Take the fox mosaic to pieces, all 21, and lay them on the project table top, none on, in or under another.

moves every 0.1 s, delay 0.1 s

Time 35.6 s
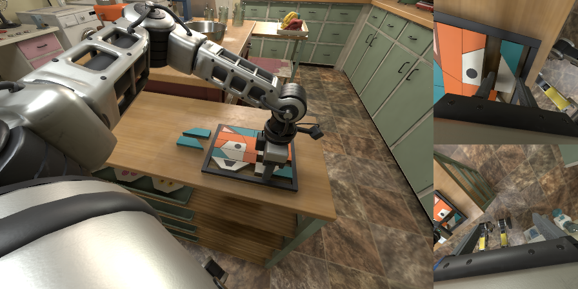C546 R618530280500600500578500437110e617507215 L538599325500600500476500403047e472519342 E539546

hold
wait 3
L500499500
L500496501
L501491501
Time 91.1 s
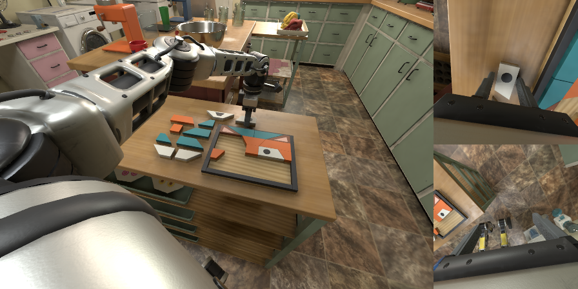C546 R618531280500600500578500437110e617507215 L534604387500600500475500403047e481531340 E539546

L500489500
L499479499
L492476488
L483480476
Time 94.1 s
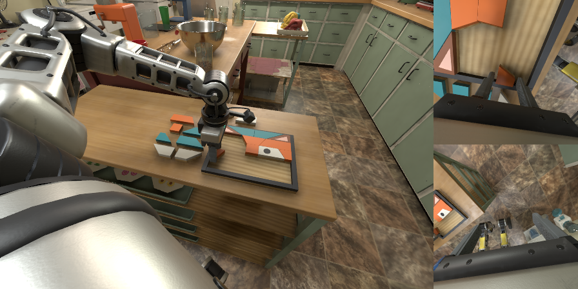C546 R618530280500600500578500437110e617507215 L502598340500600500475500403047e434521338 E539546

hold
hold
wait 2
L500498501
L501494501
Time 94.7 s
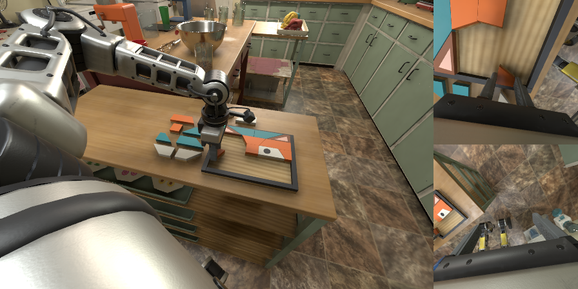C546 R618530280500600500578500437110e617507215 L502598340500600500475500403036e434520338 E539546

L501488500
L501479499
L499471501
L490473508
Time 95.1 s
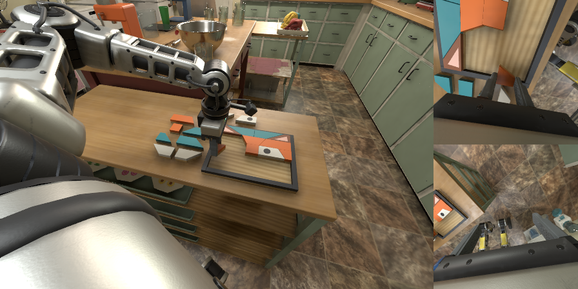C546 R618530280500600500578500437110e617507215 L502589340500600500475500403036e432518337 E539546

L479480516
L467492524
L460501529e470508483
L457505531
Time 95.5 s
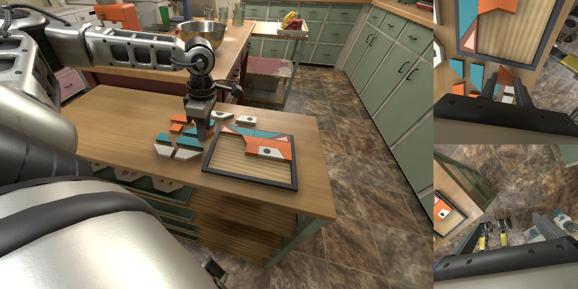C546 R618530280500600500578500437110e617507215 L492585348500600500475500403036e424520333 E539546

L457505531
L457506531
L458505532
L459505532
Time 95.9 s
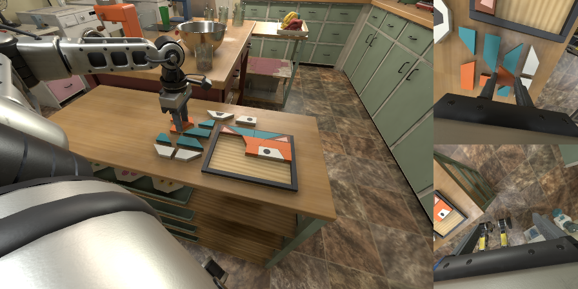C546 R618531280500600500578500437110e617507215 L471587363500600500475500403036e411526324 E539546

L459505531
L459507530
L462510528
L475520519
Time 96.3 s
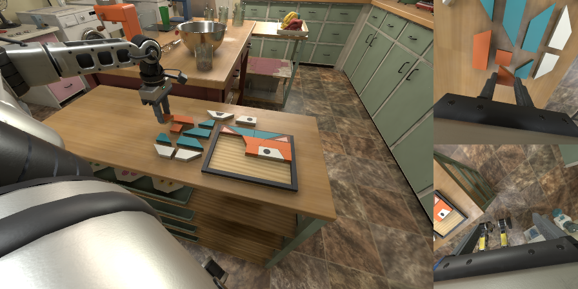C546 R618530280500600500578500437110e617507215 L453591376500600500475500403036e408527321 E539546

L488529510
L497527504
L500520501
L501510500
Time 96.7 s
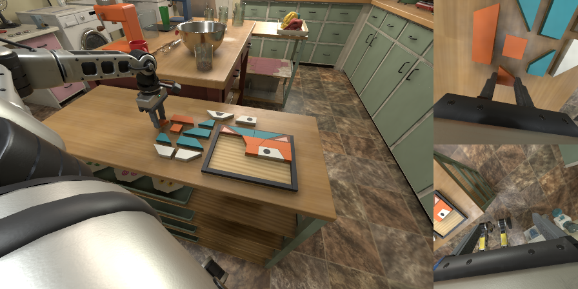C546 R618530280500600500578500437110e617507215 L450602379500600500475500403036e409528323 E539546

L501503500
hold
hold
L500500499500500500514
L500500499500500500511
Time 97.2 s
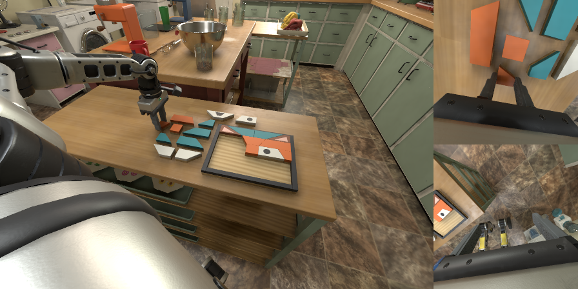C546 R618530280500600500578500437110e617507215 L450602379500600500475500403040e410528323 E539546

L500497500
L501487499
L504477498
L518476493
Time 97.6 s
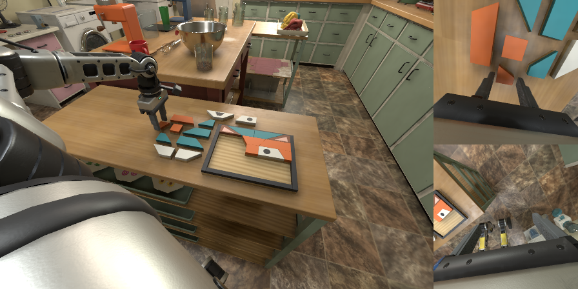C546 R618530280500600500578500437110e617507215 L451600379500600500475500403047e409528322 E539546

L533482488499500500500
Re500500501 L544491485e516490514
L548498483499500501500
L549500483499500501500
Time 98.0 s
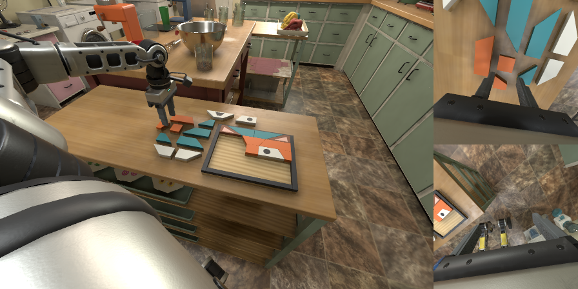C546 R618530280500600500578500437110e617507215 L466592373500600500475499403047e414524327 E539546

L549502481
L548500481499500499500
L547499481499500499500
L548498481499500500500e536489517
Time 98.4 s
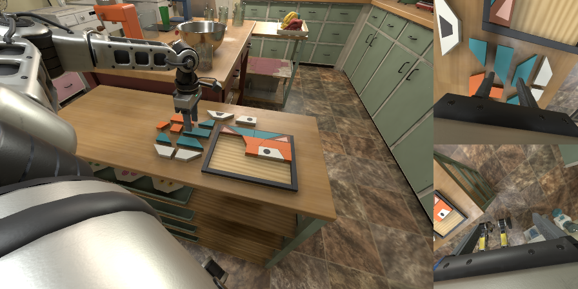C546 R618530280500600500578500437110e617507215 L484593366499600498475498403047e423522333 E539546

L549498481499500500500
L549499482499500500500
L547501481498501500500
L547501482
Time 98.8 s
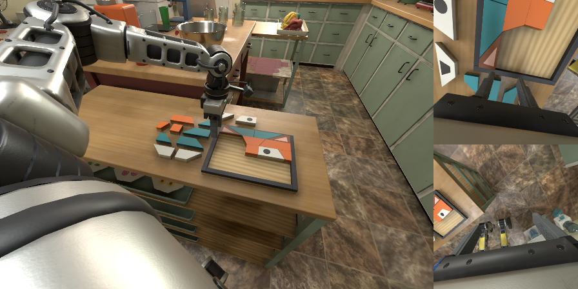C546 R618531280500600500578500437110e617507215 L508592357498600497475496403047e444518341 E539546

L548501483
L548501482499500500500e545498504
L548500481e547498501
L548500481499500500500e546500498
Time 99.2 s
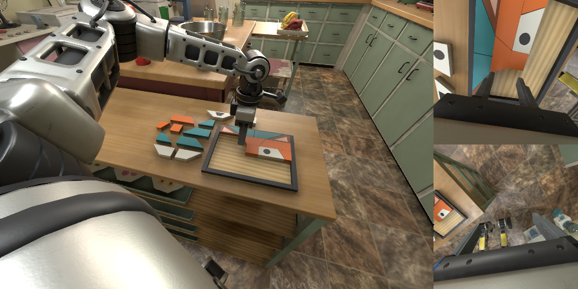C546 R618531280500600500578500437110e617507215 L526592350498600495475495403047e459517343 E539546

L547500482e545501495
L539500485
L528501489499500499500
L515503495
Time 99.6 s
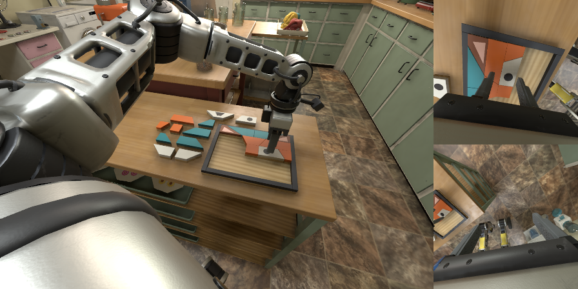C546 R618530280500600500578500437110e617507215 L547592342498600494475493404047e480518340 E539546

L507503498
L502502499
hold
hold
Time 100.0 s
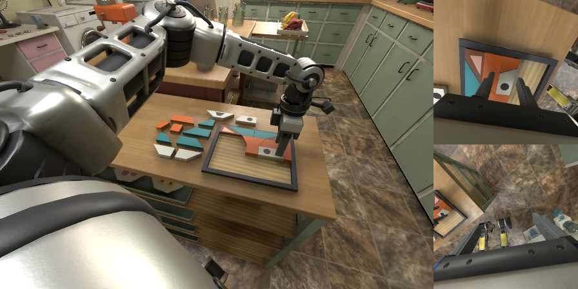C546 R618530280500600500578500437110e617507215 L550593341498600493475493404047e482519340 E539546

hold
L500507501
L500513499
L498510492
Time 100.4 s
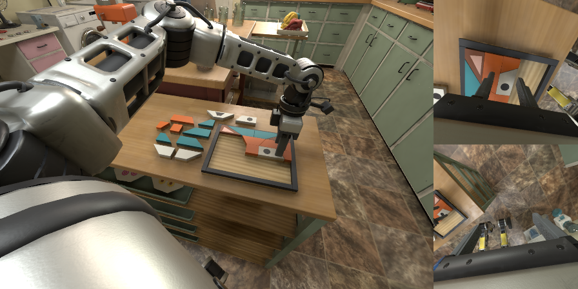C546 R618530280500600500578500437110e617507215 L550596341498600493475493404047e482520340 E539546

L496503485
L495503481
L495503480
L495503479
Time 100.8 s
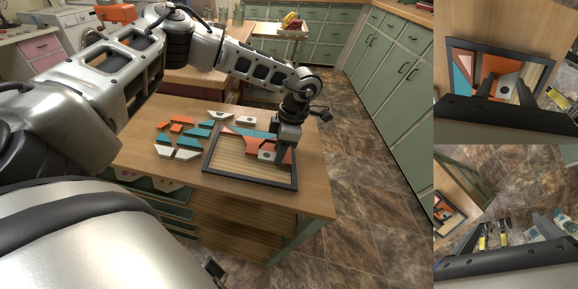C546 R618530280500600500578500437110e617507215 L549597335499600494475494403048e481519340 E539546

L495503481
L498503494
L502503507
L504503515
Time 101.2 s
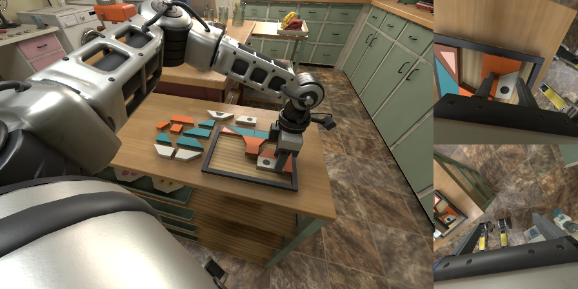C546 R618530280500600500578500437110e617507215 L548597331499600494475494403047e481519341 E539546

L504502515
L503497511500500500500
L502491507502500500500
L504490514504500499500
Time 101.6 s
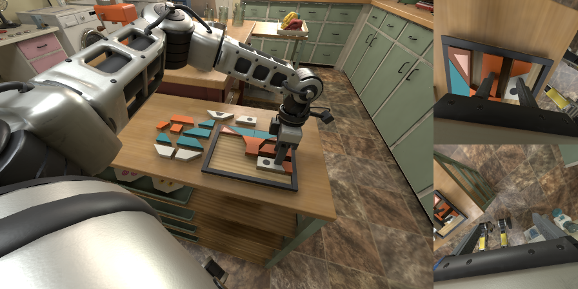C546 R618530280500600500578500437110e617507215 L549596335498600494475494403047e481519340 E539546

L505495522505500498500
L504499518504500499500
L502500508
hold
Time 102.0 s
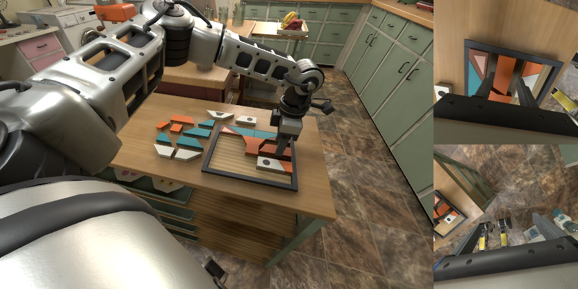C546 R618530280500600500578500437110e617507215 L551594342500600500475500403047e481518340 E539546

hold
L500500500
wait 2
L500503501e502497499
L500507501500499500500e503499499
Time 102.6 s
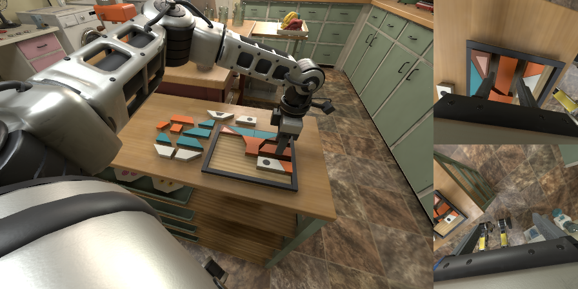C546 R618530280500600500578500437110e617507215 L551594343500600500475500403047e482518340 E539546

L501512501e503506500
L501516501e503508500
L500511500e502505500
L500504500
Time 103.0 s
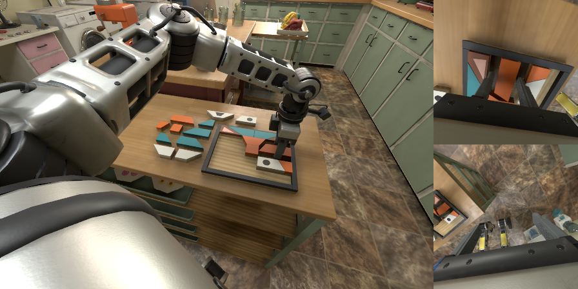C546 R618530280500600500578500437110e617507215 L551599343500600500475500403047e483520340 E539546

hold
hold
L500500500500500500480
hold
hold
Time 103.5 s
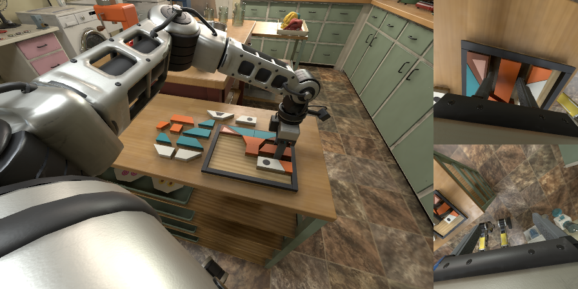C546 R618530280500600500578500437110e617507215 L551599343500600500475500403036e483520340 E539546

hold
L499499500
L499494500
L500487499
L501477499
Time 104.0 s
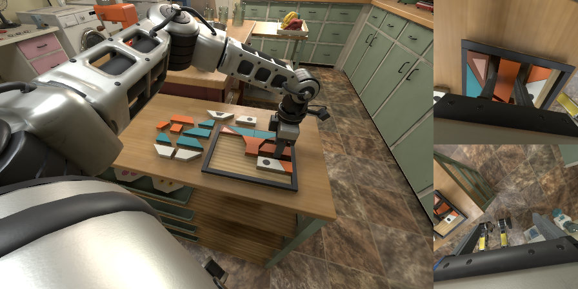C546 R618530280500600500578500437110e617507215 L551598343500600500475500403036e483519340 E539546

L499471501
L489473509
L478479518
L466490527
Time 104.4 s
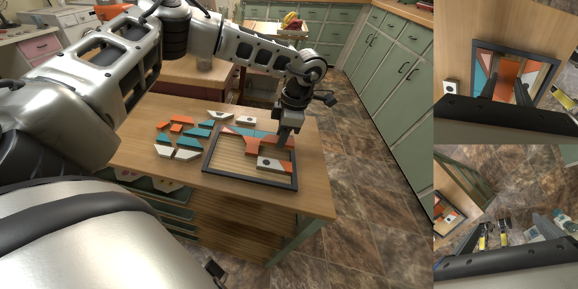C546 R618530280500600500578500437110e617507215 L549588345500600501475500403036e479514340 E539546

L458499533
L455503535
L456503534
L457503534e469502500
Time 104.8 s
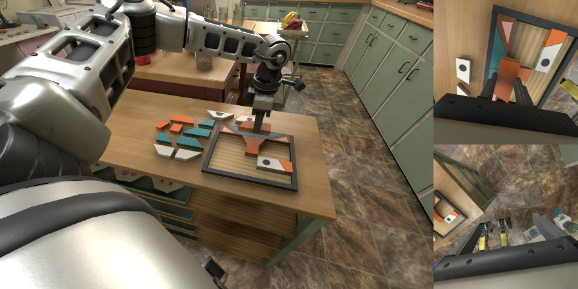C546 R618530280500600500578500437110e617507215 L532586358500600500475500403036e464515342 E539546

L457503535
L458504534
L458505533
L458504534
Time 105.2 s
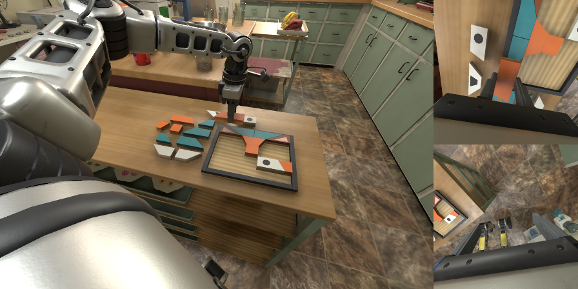C546 R618531280500600500578500437110e617507215 L511588375500600500475500403036e448518341 E539546

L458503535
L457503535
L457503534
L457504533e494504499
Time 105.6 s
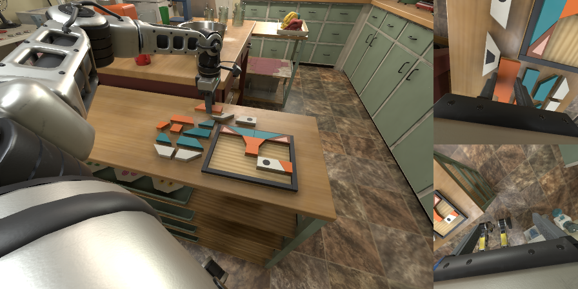C546 R618531280500600500578500437110e617507215 L493589390500600500475500403036e441521340 E539546

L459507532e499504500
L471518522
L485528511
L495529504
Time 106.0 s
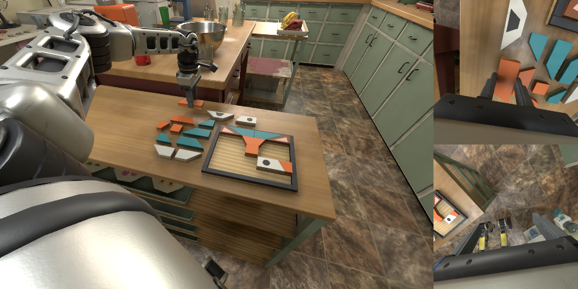C546 R618531280500600500578500437110e617507215 L478595401500600500475500403036e442525341 E539546

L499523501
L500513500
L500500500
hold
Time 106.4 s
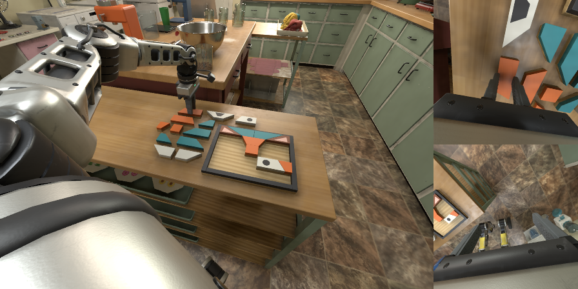C546 R618531280500600500578500437110e617507216 L477601402500600500475500403027e443527342 E539546

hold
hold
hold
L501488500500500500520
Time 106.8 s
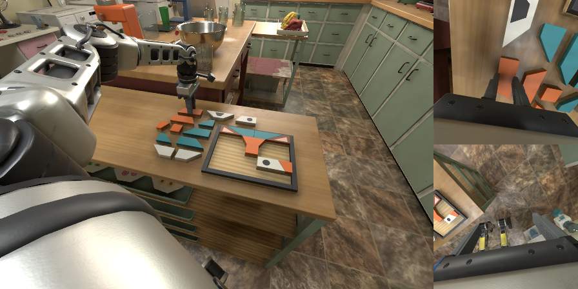C546 R618531280500600500578500437110e617507215 L477601402500600500475500403027e443527341 E539546

L503476497
L513475485
L524483472
L532492466
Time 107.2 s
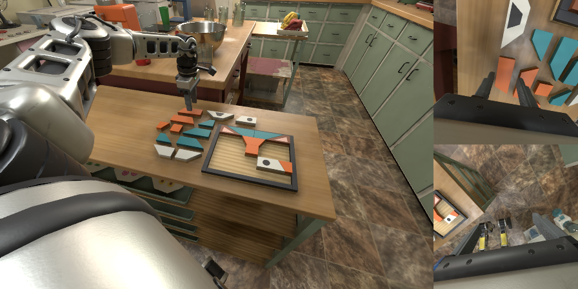C546 R618531280500600500578500437110e617507215 L481593397500600500475500403047e439522340 E539546

L535499464
L535502462
L535502461e506493501
L535502460
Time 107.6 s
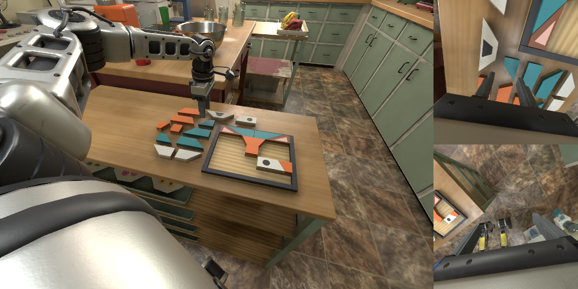C546 R618531280500600500578500437110e617507215 L494592383499600501475500403047e439521340 E539546

L535502461
L534502462
L534502462
L535501461
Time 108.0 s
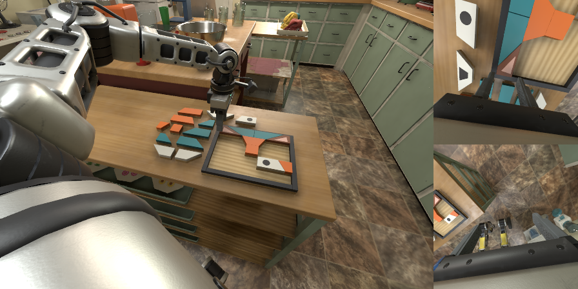C546 R618531280500600500578500437110e617507215 L509593366499600501475501403047e444519341 E539546

L536501461e528496504
L536501462e531495503
L535500463e532494501
L534501463
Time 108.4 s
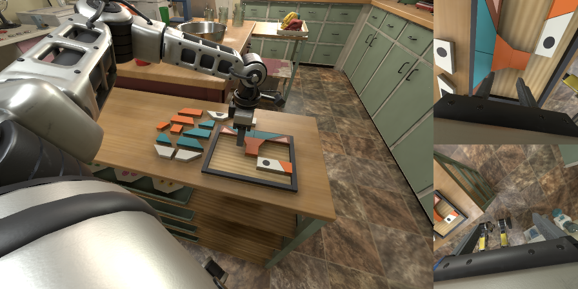C546 R618531280500600500578500437110e617507215 L524594349499600501475500403047e456518343 E539546

L532501464
L527502469
L520502477
L513502486
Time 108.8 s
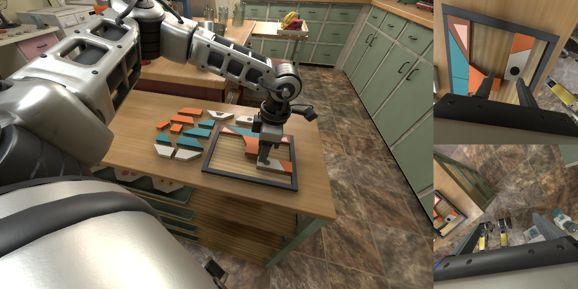C546 R618530280500600500578500437110e617507215 L539594333499600500475500403047e472516342 E539546

L507502494
hold
hold
L500500500
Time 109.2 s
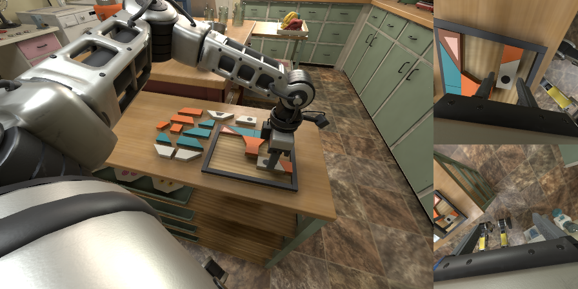C546 R618530280500600500578500437110e617507215 L542594330500600500475500403047e474517341 E539546

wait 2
L500503500
L500507500
L500512500
L500515500
